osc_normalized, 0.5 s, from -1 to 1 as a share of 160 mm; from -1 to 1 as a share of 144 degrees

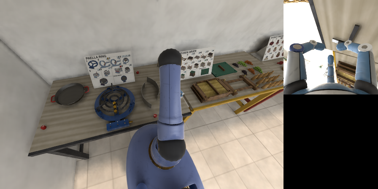R 391 -256 93, -44 -17 -88, 76 -60 -27, 34, tips 0 -25 133, 21 13 133, -21 12 132. Base. Camera 11 132 808, 57 -15 -81, -25 -97 0

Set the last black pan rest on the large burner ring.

[0.110, -0.214, -0.181, -0.050, -0.112, -0.282, 0.52, 0.000, 0.000, 0.000, 0.000, 0.000, 0.000, 0.000, 0.000, 0.000, 0.000, 0.000, 0.000]
